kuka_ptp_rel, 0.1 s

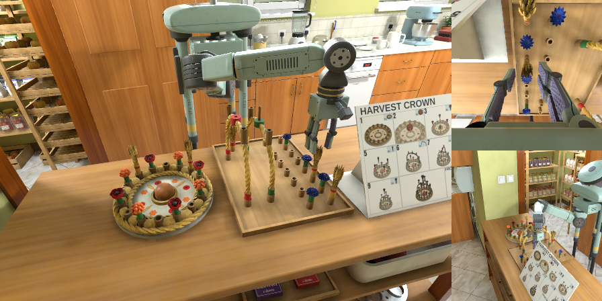R joints 27 113 -82 89 -67 97 65, 718 186 149, 0 0 -100, 0 -100 0, 43. Torso joints 615. Base. Camera 1245 -202 522, -82 17 -54, 23 97 -4

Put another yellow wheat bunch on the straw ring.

PTP_REL {A1 0.24, A2 -1.03, A3 -1.06, A4 1.08, A5 -0.98, A6 -1.31, A7 0.29}
